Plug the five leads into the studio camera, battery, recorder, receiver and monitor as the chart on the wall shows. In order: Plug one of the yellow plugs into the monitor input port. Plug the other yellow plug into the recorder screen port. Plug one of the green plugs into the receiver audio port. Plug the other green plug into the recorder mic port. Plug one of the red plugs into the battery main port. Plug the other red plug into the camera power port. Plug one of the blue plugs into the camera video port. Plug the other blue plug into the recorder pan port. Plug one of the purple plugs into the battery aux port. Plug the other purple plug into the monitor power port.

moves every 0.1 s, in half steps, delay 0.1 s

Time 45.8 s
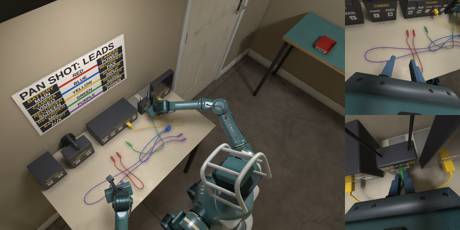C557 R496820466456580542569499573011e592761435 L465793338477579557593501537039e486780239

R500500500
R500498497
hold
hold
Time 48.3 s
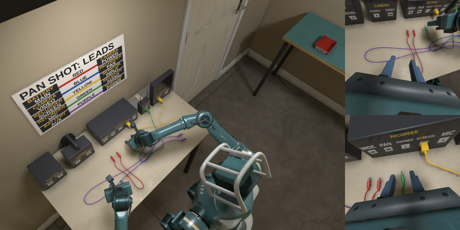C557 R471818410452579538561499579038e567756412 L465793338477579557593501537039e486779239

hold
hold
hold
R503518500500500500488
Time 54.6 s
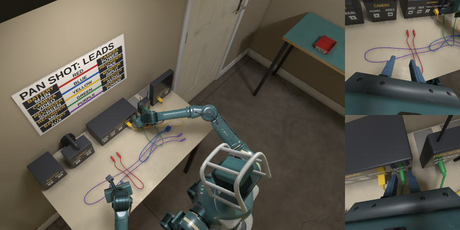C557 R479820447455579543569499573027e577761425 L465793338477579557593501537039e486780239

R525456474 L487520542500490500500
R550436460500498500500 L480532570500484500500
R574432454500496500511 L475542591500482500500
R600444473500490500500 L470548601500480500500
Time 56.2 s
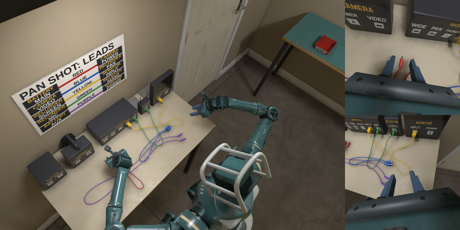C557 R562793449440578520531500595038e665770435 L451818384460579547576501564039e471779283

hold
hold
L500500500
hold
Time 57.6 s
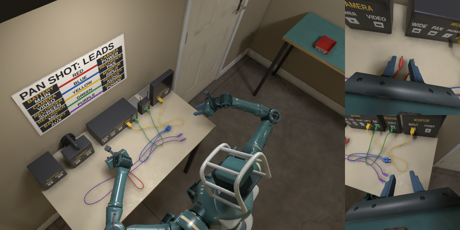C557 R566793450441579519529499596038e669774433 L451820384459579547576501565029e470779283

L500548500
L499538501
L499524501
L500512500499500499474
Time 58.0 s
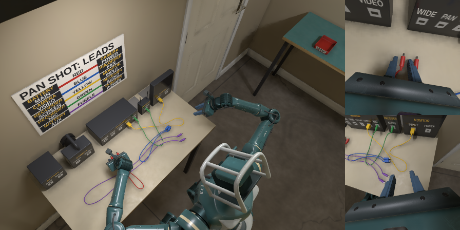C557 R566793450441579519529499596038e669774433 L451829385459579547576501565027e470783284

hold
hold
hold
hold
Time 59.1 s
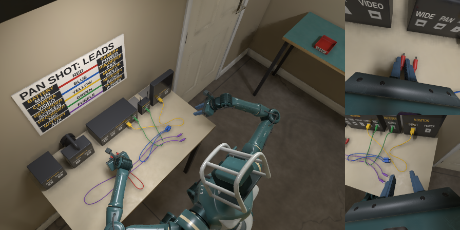C557 R566793450441579519529499596038e669774433 L451825384460579546576500565011e470783284

L457430439501496501500e507470445
L444448421500496500500
L435462411500494500500
L430470409500494500500
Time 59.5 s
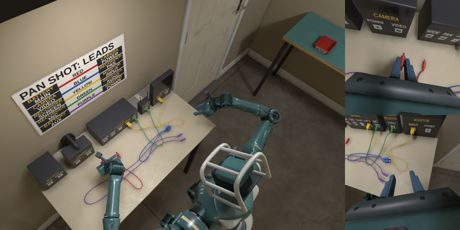C557 R566793450441579519529499596038e669774433 L441812370459579545574500567011e472778273

L426484416500494500500
L417500424500494500500
L408514432499494501500
L405520438499494501500
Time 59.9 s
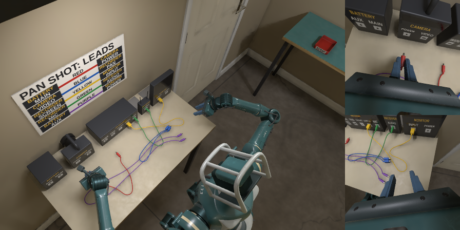C557 R566793450441579519529499596038e669774433 L424810353457579544571500570011e475779261

L402526449e500504500
L400534467500496500500
L413536490
L437538514
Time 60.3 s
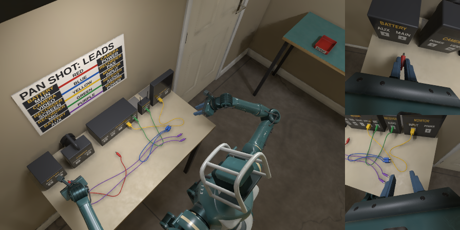C557 R566793450441579519529499596038e669774433 L401817344456579542569500572011e473782264

L462526524500498503500
L478512523
L485502516
L490500512
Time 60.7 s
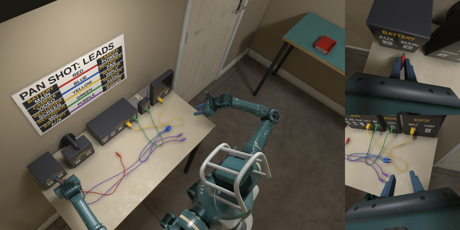C557 R566793450441579519529499596038e669774433 L395820347455579542568501573011e472783270

L494500508
L496500504
L497498503
hold
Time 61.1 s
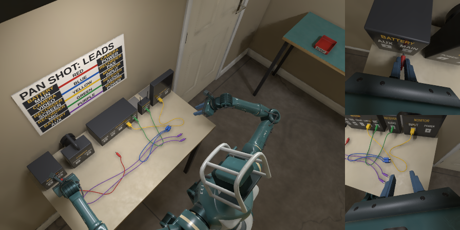C557 R566793450441579519529499596038e669774433 L394820349455579542568501573011e471783273

hold
hold
L505500506
L509500510
L510500508
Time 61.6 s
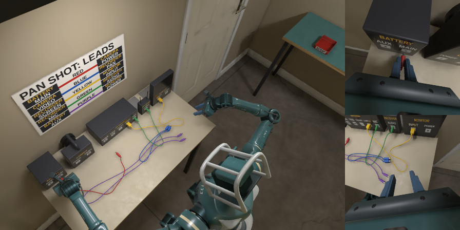C557 R566793450441579519529499596038e669774433 L394820350455579542568501573011e471783273

L506500500
hold
hold
hold
L496500501
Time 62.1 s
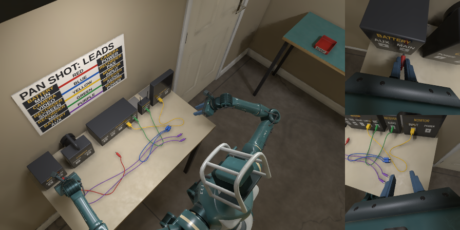C557 R566793450441579519529499596038e669774433 L395820350455579542568501573011e471783273

L491502502
L491502505
L493500507
L493498507
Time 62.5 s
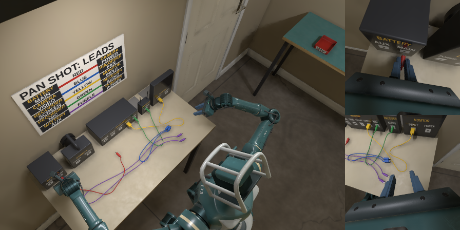C557 R566793450441579519529499596038e669774433 L394821351455579542569501573011e471783274

L493500507
L490500507
L488500508
L487500509
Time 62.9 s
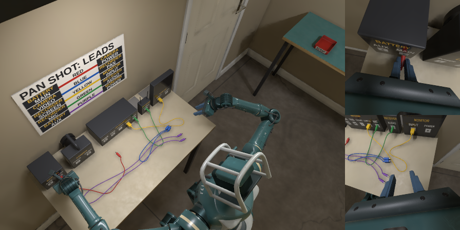C557 R566793450441579519529499596038e669774433 L393820352455579542569501573011e471783277

L484500509
hold
L491500502
L496500498
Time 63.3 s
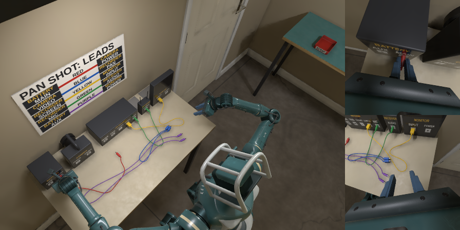C557 R566793450441579519529499596038e669774433 L392820353456580541569501572011e471783280

L502500493
L505500493
hold
L503500494
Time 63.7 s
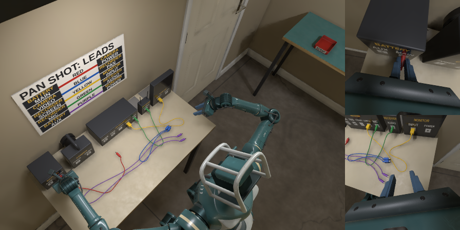C557 R566793450441579519529499596038e669774433 L392820353454578542569501573011e471783278

hold
L503500494499500499516
hold
hold
hold
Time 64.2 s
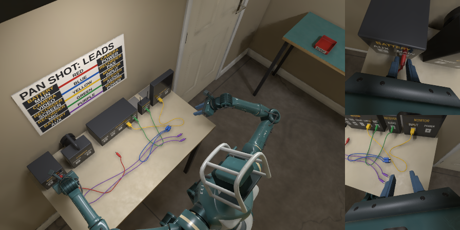C557 R566793450441579519529499596038e669774433 L392820352455579542569501573024e471783277

L501498499
L513478488
L529456476
L557438467
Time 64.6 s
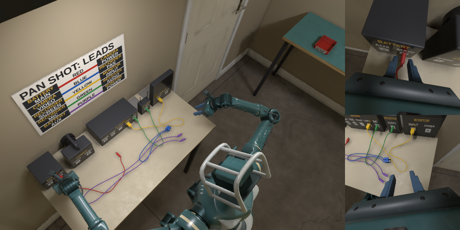C557 R566793450441579519529499596038e669774433 L394817350455579542569501573027e471782275

L583436473500500500511
L600460514
L608490561e501486499
L606508590
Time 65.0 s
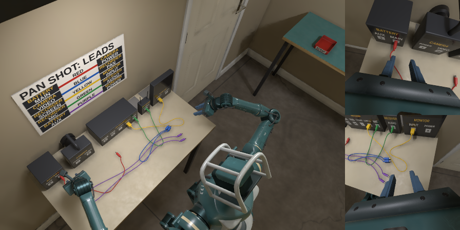C557 R566793449441579519529499596038e669774433 L412807350454578542568501573038e474779263

L603510595500498497500
L601510595
L599510594
L599514594e492486578
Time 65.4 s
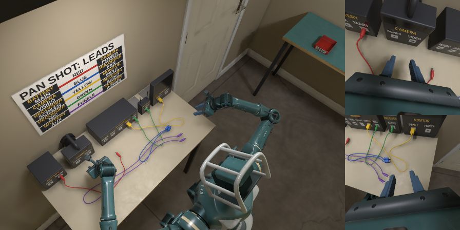C557 R566793450441579519529499596038e669774433 L434809370454579541568500574038e472777272

L595520589500500500500
L579528574
L561536555
L541532536
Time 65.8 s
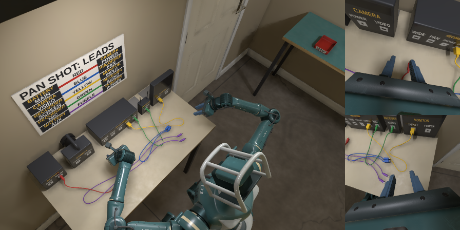C557 R566793450441579519529499596038e669774433 L453814387454579541567501574038e471775288

L525524521
L512516510
L505510506
hold
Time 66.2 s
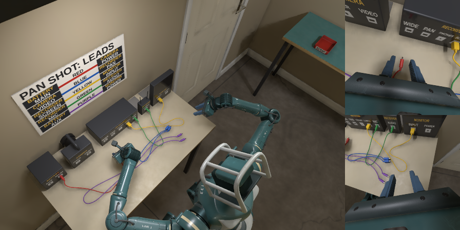C557 R566793450441579519529499596038e669774433 L458818391454579541567501574038e471777294

hold
hold
L503518500500500500488
L503538500
L501546501
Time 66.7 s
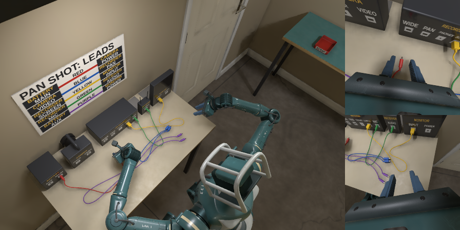C557 R566793450441579519529499596038e669774433 L458820391454579541567501574036e471778294

L501542501
L501530501
L500518500500500500474
hold
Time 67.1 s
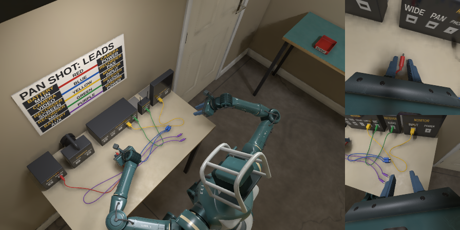C557 R566793450441579519529499596038e669774433 L458829392454579541568500574026e471782295

hold
hold
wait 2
L500500500
L501480499e501484501
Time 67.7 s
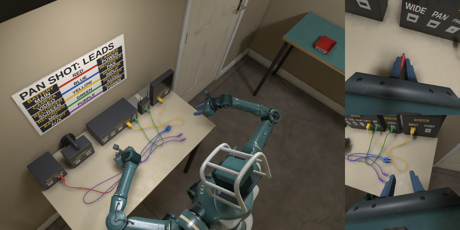C557 R566793450441579519529499596038e669774433 L458829391454579541567501574012e471782294

L497456494e502470496
L484430477e500470473
L469422455e499472452
L453434434e500480432
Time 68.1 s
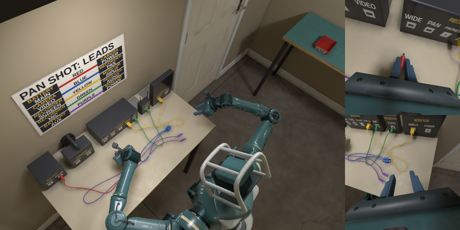C557 R566793450441579519529499596038e669774433 L457821390454579541568501574011e471778292

L444456424e503488424
L433478421
L424490426
L415506437
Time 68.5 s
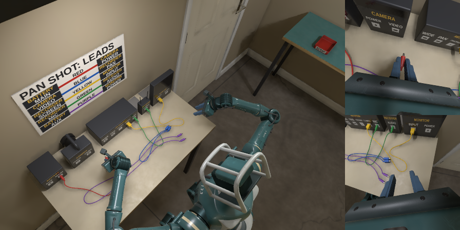C557 R566793450441579519529499596038e669774433 L445810374454579541568500574011e471775277

L409518451500502500500
L404532469
L407538487
L430538510
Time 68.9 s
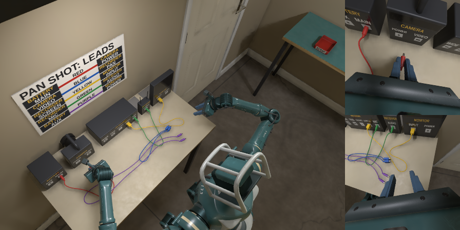C557 R566793450441579519529499596038e669774433 L426814363455579542568500573011e472779269

L456532524
L473518524
L484506518
L489498515
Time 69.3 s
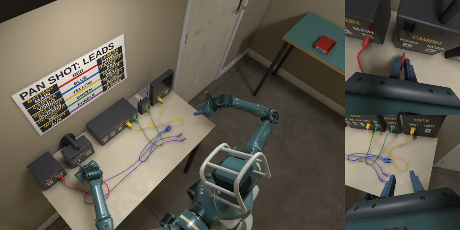C557 R566793450441579519529499596038e669774433 L415820366455579542568500573011e471782276

L491498511
L495500507
L498500504
hold
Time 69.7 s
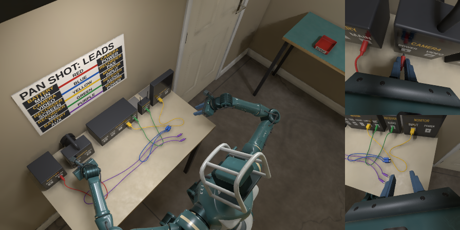C557 R566793450441579519529499596038e669774433 L413820369455579542568500573011e471782279

hold
hold
L501500504
L500500508
hold
